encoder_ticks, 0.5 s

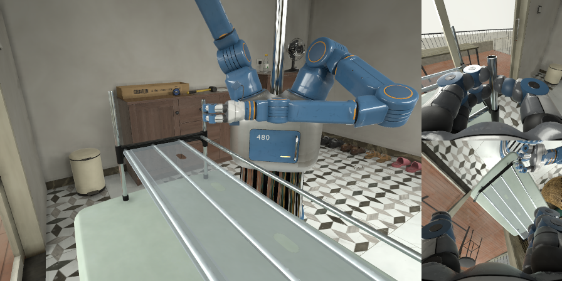R joints 8 20 11 51 -25 108 -96, 458 -337 1323, 0 0 -100, 0 100 0, 115, tips 0 -72 116, 15 70 117, -15 70 117. L joints 37 100 56 123 -31 -14 4, 355 -212 984, 17 -98 0, -98 -17 0, 2, tips 0 13 106, 15 -11 111, -15 -11 110. Torso joints 206. Camera 1096 -23 1141, -92 -22 -32, -23 97 -2
2143,2280,2173,2630,1762,3275,956,115,0,-72,116,15,70,117,-15,70,117,2475,3190,2691,3449,1696,1889,2093,2,0,13,106,15,-11,111,-15,-11,110,206

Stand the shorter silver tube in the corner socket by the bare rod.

2143,2280,2173,2629,1762,3275,956,115,0,-72,116,15,70,117,-15,70,117,2477,3194,2690,3445,1693,1893,2092,0,0,1,95,15,0,102,-15,-3,104,206
